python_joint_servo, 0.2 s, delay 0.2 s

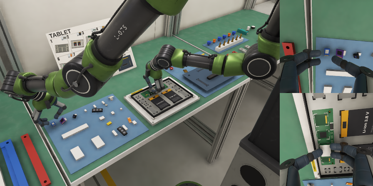R joints -26 -3 87 -22 -48 -145, 471 -65 25, 0 0 -100, -100 0 0, 16, tips 0 -17 129, 12 16 131, -12 16 131. L joints 29 30 42 34 -94 56, 549 413 32, 0 0 -100, 0 -100 0, 24, tips 0 21 129, 12 -20 131, -12 -20 131. Torso joints 814. Base. Camera -180 516 722, 61 -47 -64, -60 -80 2
right.servo_j([-0.451, -0.053, 1.511, -0.379, -0.846, -2.528])
right.gripper.move(0.016)
right.move_thumb(0.000, -0.017, 0.129)
right.move_index(0.012, 0.016, 0.131)
right.move_middle(-0.012, 0.016, 0.131)
left.servo_j([0.512, 0.526, 0.737, 0.595, -1.640, 0.981])
left.gripper.move(0.024)
left.move_thumb(0.000, 0.021, 0.129)
left.move_index(0.012, -0.020, 0.131)
left.move_middle(-0.012, -0.020, 0.131)
torso.move(0.814)
base.move(0.000, 0.000, 0.000)

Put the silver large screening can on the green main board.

right.servo_j([-0.452, -0.044, 1.472, -0.387, -0.805, -2.525])
right.gripper.move(0.001)
right.move_thumb(0.000, -0.014, 0.127)
right.move_index(0.012, 0.014, 0.130)
right.move_middle(-0.012, 0.014, 0.130)
left.gripper.move(0.023)
left.move_thumb(0.000, 0.021, 0.130)
left.move_middle(-0.012, -0.019, 0.130)
